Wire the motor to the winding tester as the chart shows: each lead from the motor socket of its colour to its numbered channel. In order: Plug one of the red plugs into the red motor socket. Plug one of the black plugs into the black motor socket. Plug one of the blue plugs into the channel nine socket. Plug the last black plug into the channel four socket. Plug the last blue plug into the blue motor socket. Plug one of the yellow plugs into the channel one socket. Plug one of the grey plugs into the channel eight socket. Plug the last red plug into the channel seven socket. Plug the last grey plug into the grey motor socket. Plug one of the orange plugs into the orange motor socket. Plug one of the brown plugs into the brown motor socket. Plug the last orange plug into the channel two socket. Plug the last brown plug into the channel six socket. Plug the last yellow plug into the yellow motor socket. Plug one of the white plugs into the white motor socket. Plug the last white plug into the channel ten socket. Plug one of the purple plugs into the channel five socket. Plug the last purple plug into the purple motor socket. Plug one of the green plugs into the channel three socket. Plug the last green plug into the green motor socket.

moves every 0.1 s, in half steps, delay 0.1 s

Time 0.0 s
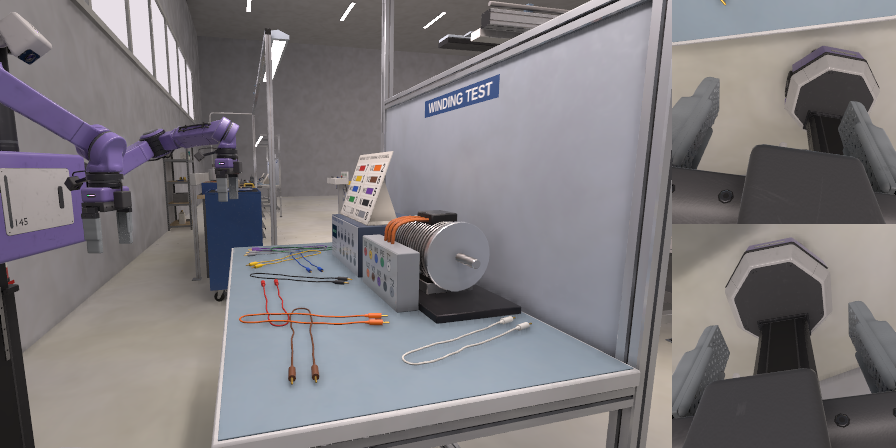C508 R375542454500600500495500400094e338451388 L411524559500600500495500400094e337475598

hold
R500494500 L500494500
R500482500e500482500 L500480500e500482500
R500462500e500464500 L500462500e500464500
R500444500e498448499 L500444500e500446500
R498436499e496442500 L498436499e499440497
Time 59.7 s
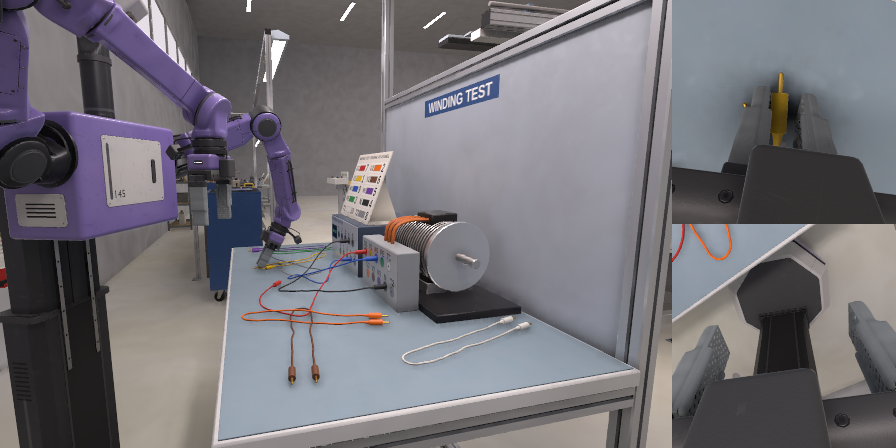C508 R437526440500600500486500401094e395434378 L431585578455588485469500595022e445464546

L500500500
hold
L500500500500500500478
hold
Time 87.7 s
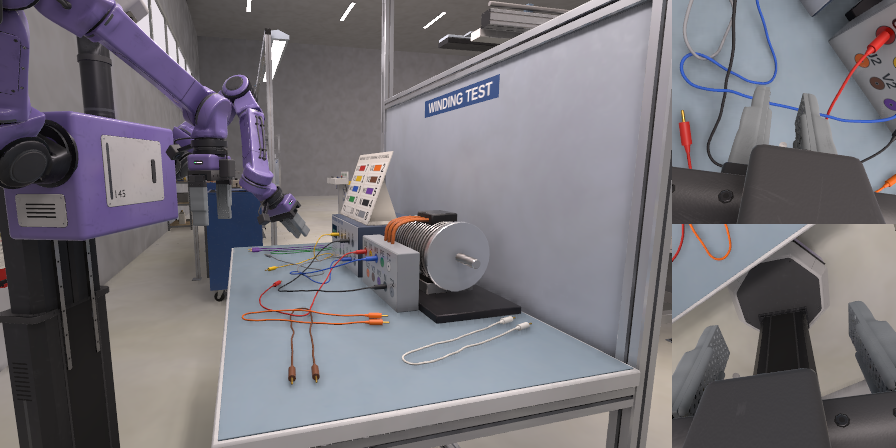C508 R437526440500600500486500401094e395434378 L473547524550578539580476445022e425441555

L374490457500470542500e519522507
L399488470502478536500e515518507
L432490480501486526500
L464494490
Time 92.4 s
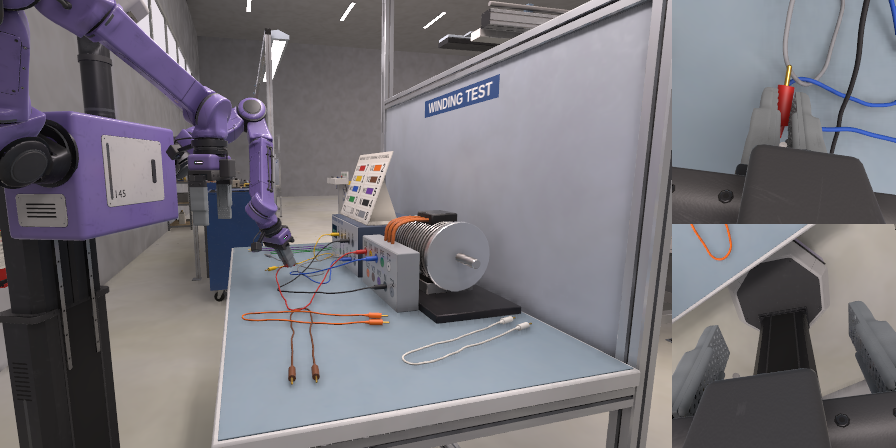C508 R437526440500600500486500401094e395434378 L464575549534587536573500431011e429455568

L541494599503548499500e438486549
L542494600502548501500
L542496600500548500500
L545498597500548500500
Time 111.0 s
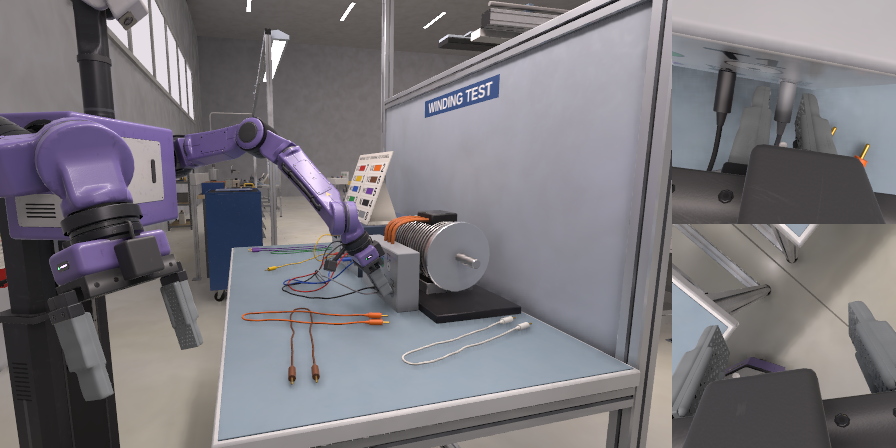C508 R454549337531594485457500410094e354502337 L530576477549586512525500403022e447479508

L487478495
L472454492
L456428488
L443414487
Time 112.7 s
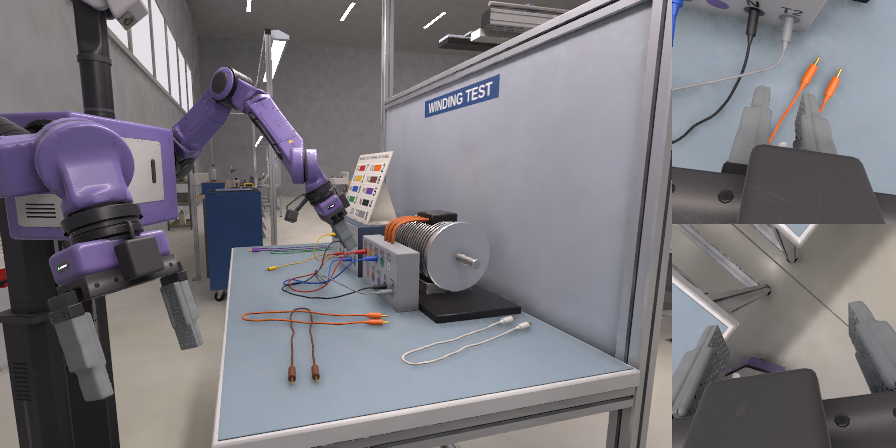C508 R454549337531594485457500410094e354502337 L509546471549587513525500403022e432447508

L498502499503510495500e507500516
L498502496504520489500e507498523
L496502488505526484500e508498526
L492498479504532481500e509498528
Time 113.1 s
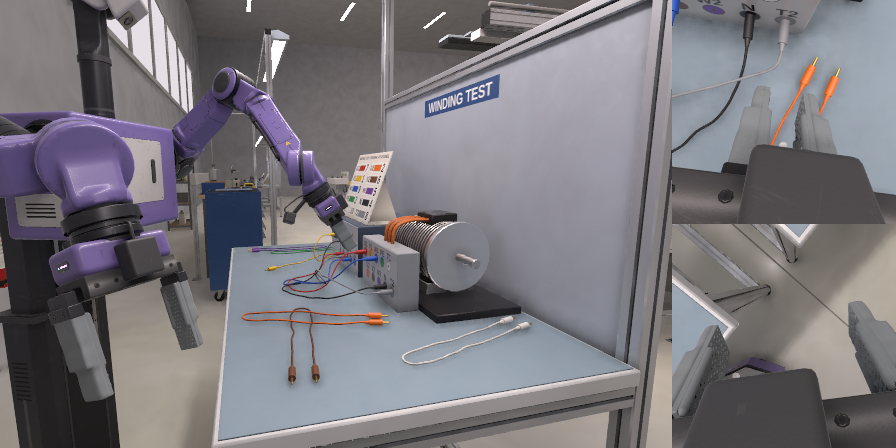C508 R454549337531594486457500410094e354502337 L509546471553584511518501402022e433447510

L489496468500534481500e508498530
L488494465499532483500e507498527
L488494469497526486500e505500522
L491496480498516492500e503500514
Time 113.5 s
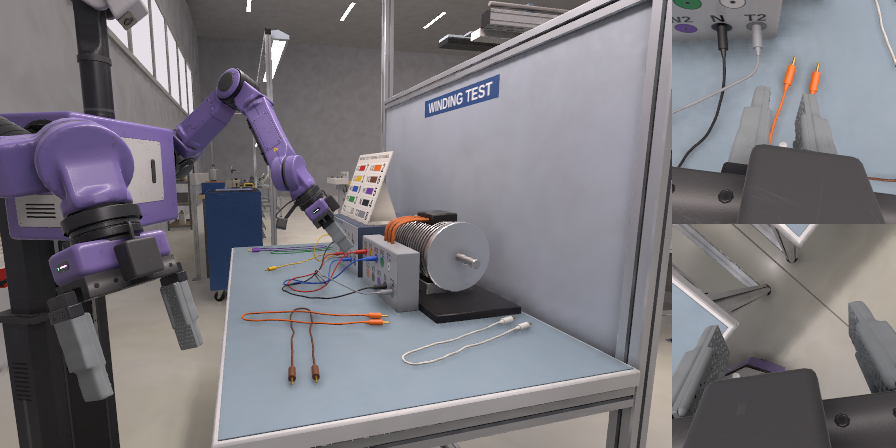C508 R454549337531594486457500410094e354502337 L507545466562578501500501400022e434446515

L495498490
hold
hold
hold
L497524501
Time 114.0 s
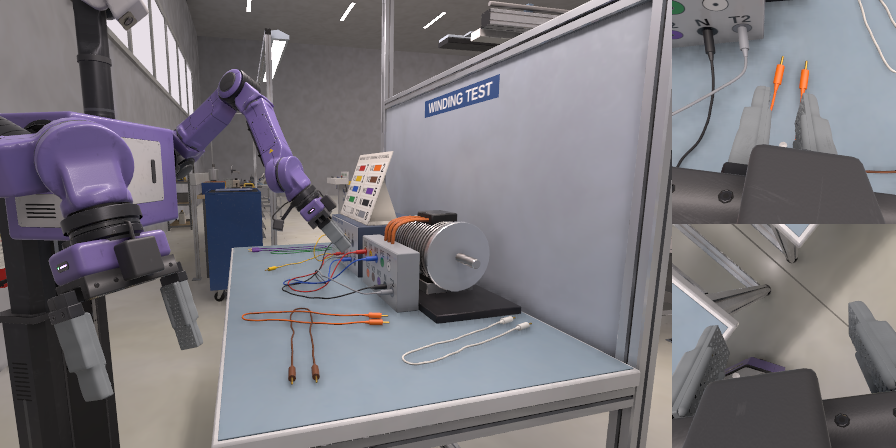C508 R454549337531594486457500410094e354502337 L506545464564577497495500400022e434446516

L495550501501500503500
L495582501501502505500e526542480
L497596501500502507500e533554480
L504596500e535560481
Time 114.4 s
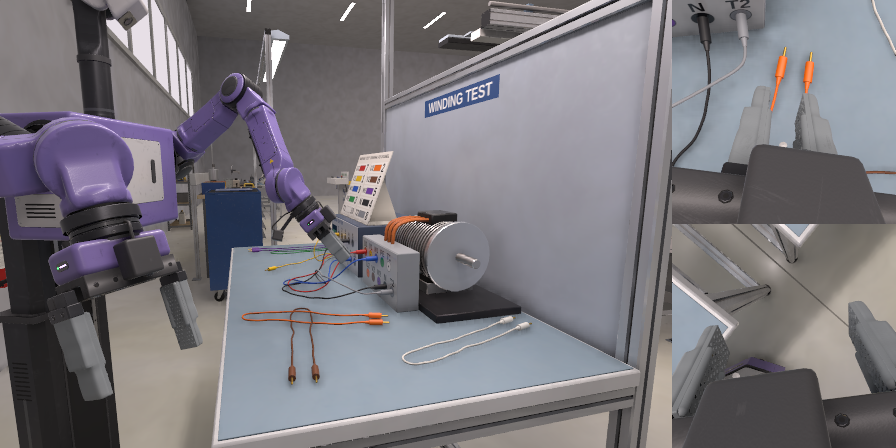C508 R454549337531594485457500410094e354502337 L505553464562578497495500400022e436449514

L512586500500500504500
L516564500
L516544500
L512524500
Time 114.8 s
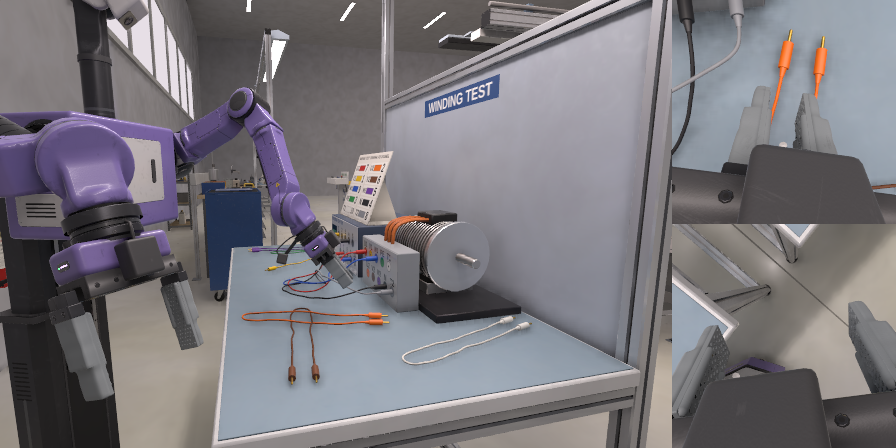C508 R454549337531594485457500410094e354502337 L507567464560580497495500400022e442459511

hold
L503502499
hold
L500500500
hold
L512512500
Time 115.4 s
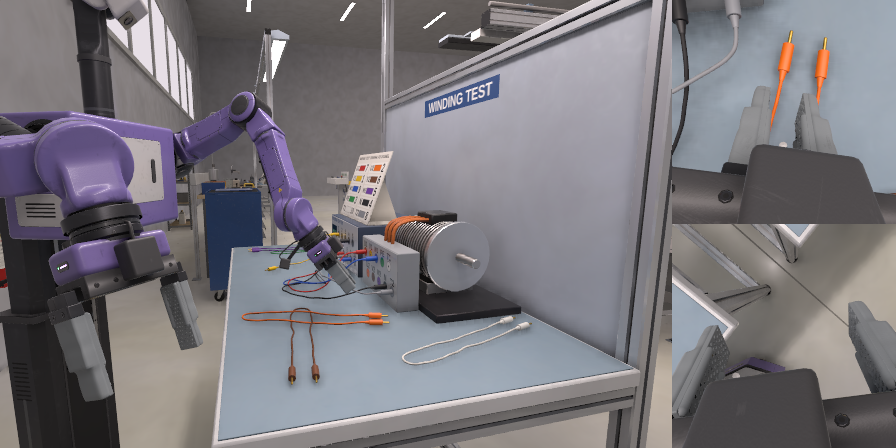C508 R454549337531594485457500410094e354502337 L509569464561580497494500400022e443462510

L533534499499504497500
L553556497499506495500
L568570496498508492500
L565568497498508492500
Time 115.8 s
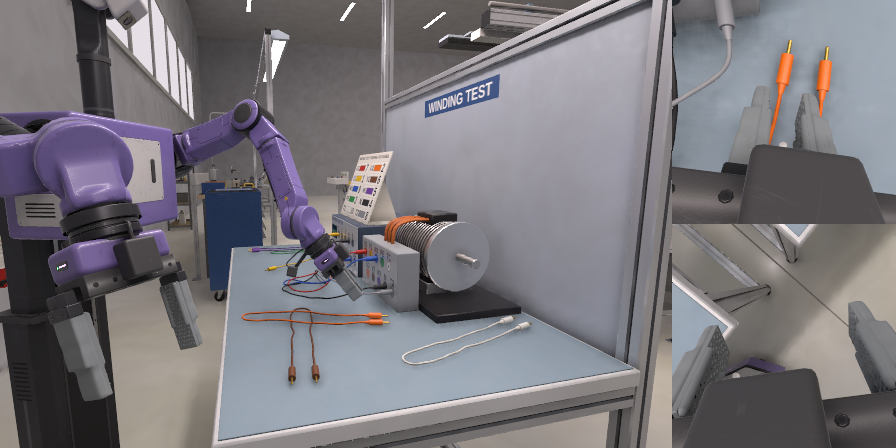C508 R454549337531594485457500410094e354502337 L514575464562579495493500400022e445467509

L553558497
L534538497
L518520497
hold
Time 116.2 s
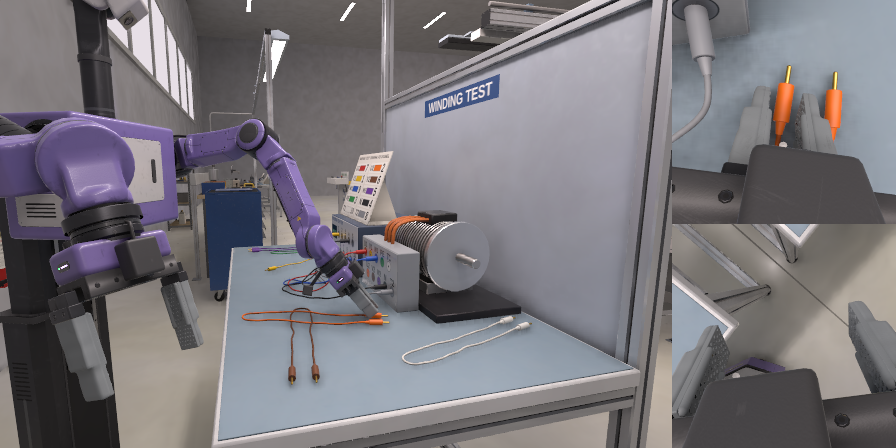C508 R454549337531594485457500410094e354502337 L523584463564577493490500401022e448480508

hold
hold
hold
L500500500500500500478
hold
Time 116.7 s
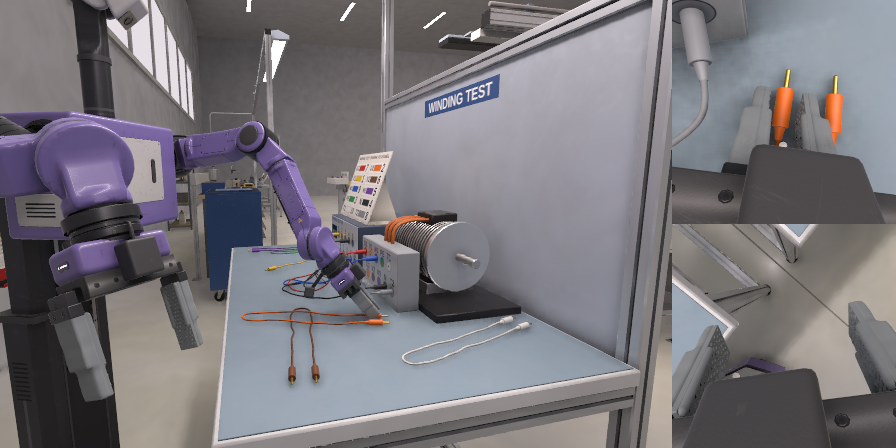C508 R454549337531594485457500410094e354502337 L523585463564577493489500401022e448481507

hold
hold
L492484505
L481456512500498500500e497454517
L467430532500492500500
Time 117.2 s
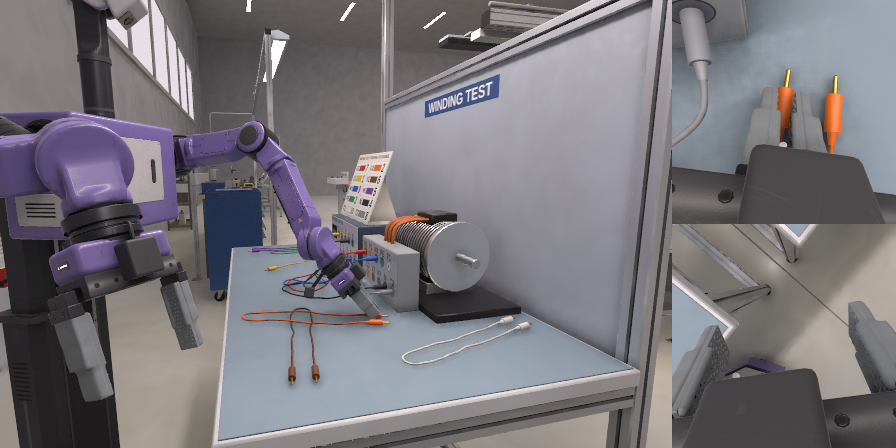C508 R454549337531594485457500410094e354502337 L523585463564577493489500401011e448481507

L453420563500486500500
L445426591500480500500
L441438614500478500500
L439452624502476501500
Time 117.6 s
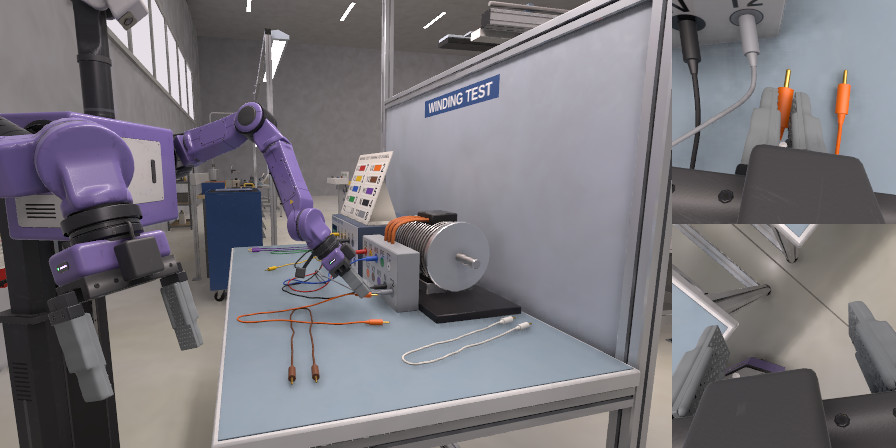C508 R454549337531594486457500410094e354502337 L516573471565576497495499400011e445466513

L436460630502474501500
L435466631502474501500
L432468632502474501500
L436484630502474501500
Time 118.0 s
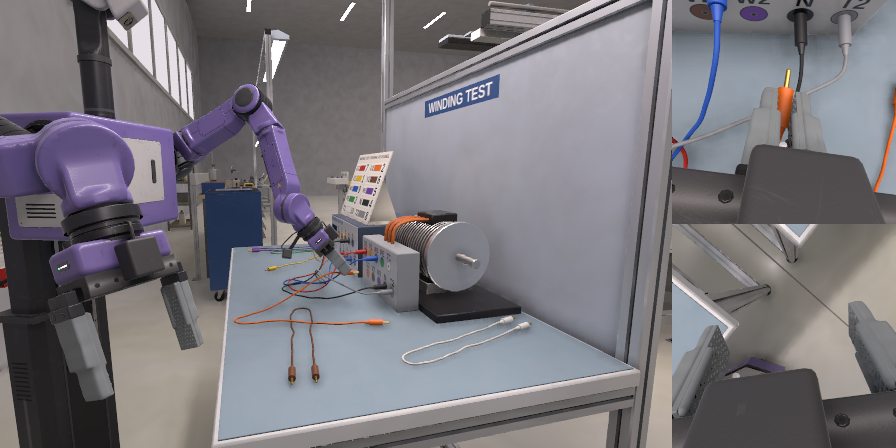C508 R454549337531594486457500410094e354502337 L506565492564576505509499400011e441453524

L442508624500476500500
L465542600500480500500
L503572569
L543576542
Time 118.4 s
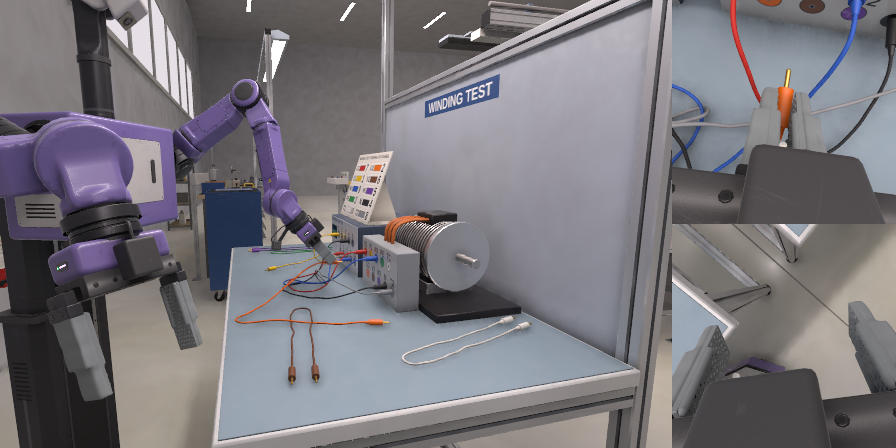C508 R454549337531594486457500410094e354502337 L496565512563576514522499402011e438449536

L572554527
L580526522
L572506520500500500500
L552500515
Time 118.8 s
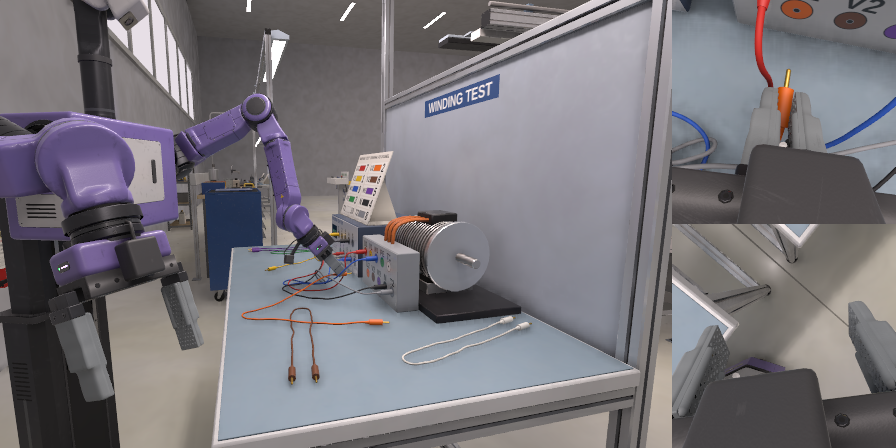C508 R454549337531594486457500410094e354502337 L506575518562577516525500403011e444459537

hold
L512500503
hold
hold
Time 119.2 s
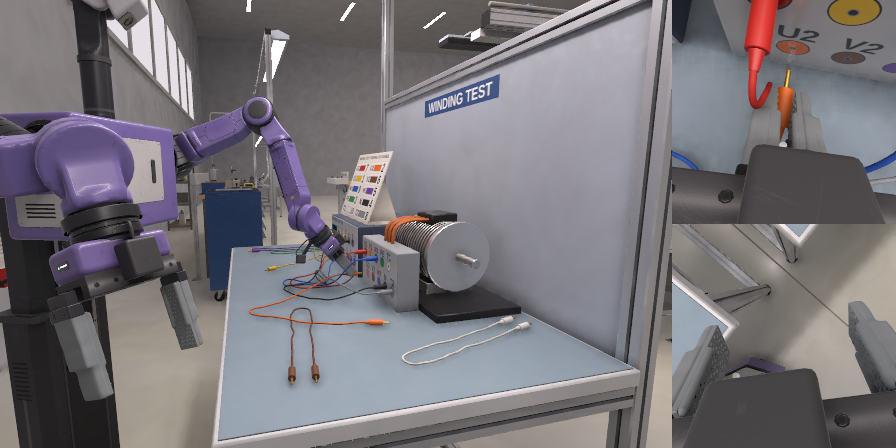C508 R454549337531594485457500410094e354502337 L512575520562577516525500403011e445460537

hold
L511500502
L519500504
L525500506
L525500506
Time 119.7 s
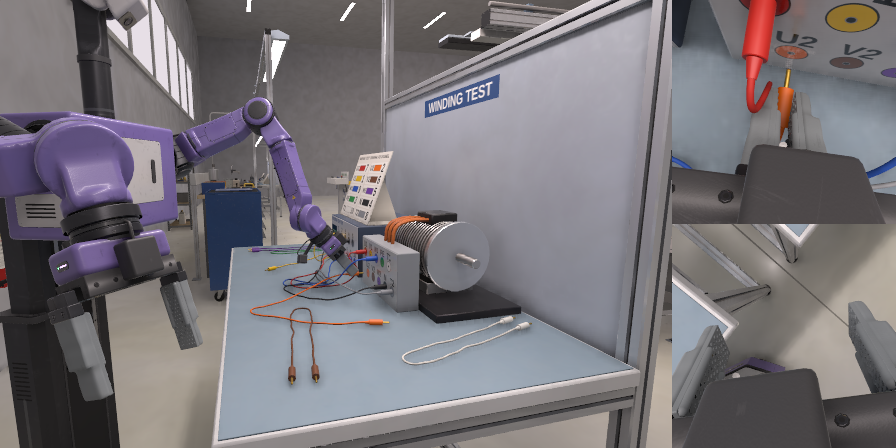C508 R454549337531594485457500410094e354502337 L513575520562576516525500403011e445461537

L525500506
L526498507500500500500
L528498508
L531498507
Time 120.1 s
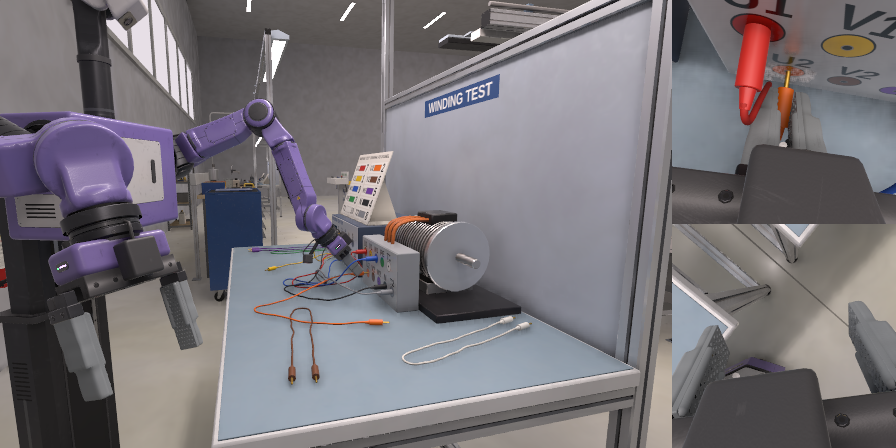C508 R454549337531594485457500410094e354502337 L517575521562577516525500403011e446462536

L533498508
L533498508
hold
L528498508
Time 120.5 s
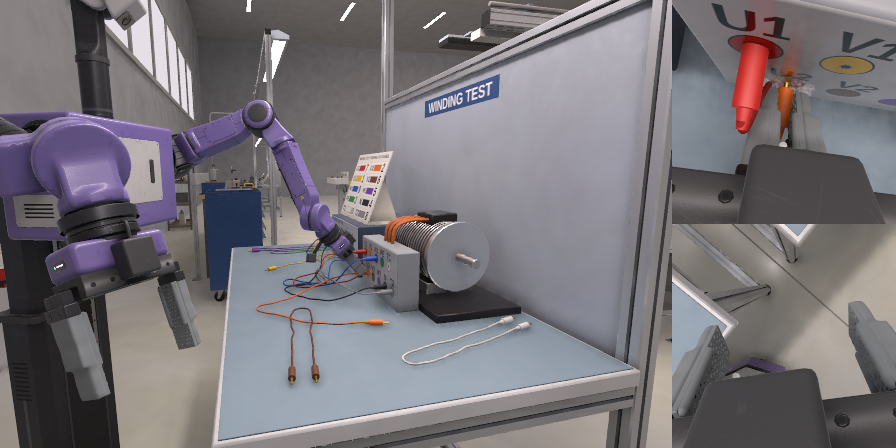C508 R453549337531594486457500410094e354502337 L519575521561577516526500403011e446463535

hold
hold
L526498507500502496500
L522498506500502496510
